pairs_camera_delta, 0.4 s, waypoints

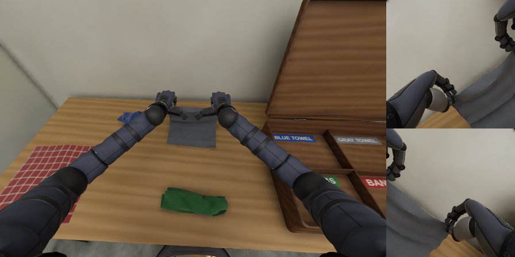R 102 -108 754, 0 16 99, -5 -99 16, 0, tips 16 41 122, 23 54 124, 6 53 124, -10 43 56, -22 42 51. L -98 -114 761, 6 16 99, -13 98 -15, 0, tips 15 -42 123, 23 -54 125, 6 -53 124, -10 -43 56, -22 -42 51. Base. Head 0 50. Camera 670, 0 -64 -77

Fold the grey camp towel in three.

R: position x=+2 y=-16 z=+44 rotation rx=-1.2 ry=-0.3 rz=+0.3 thumb thumb_x=+0 thumb_y=+5 thumb_z=-2 index index_x=+0 index_y=-3 index_z=-1 middle middle_x=+0 middle_y=-2 middle_z=-1 ring ring_x=+0 ring_y=+0 ring_z=+0 little little_x=+0 little_y=+0 little_z=+0 | L: position x=+2 y=-17 z=+44 rotation rx=-1.1 ry=+0.0 rz=+0.0 grip=+1 thumb thumb_x=+1 thumb_y=-8 thumb_z=-3 index index_x=-1 index_y=+4 index_z=-1 middle middle_x=+0 middle_y=+5 middle_z=-2 ring ring_x=+0 ring_y=+1 ring_z=+0 little little_x=+0 little_y=+0 little_z=+0 | base forward=+0 left=+0 turn_left=+0.0 | head pan=+0.0 tilt=+0.2
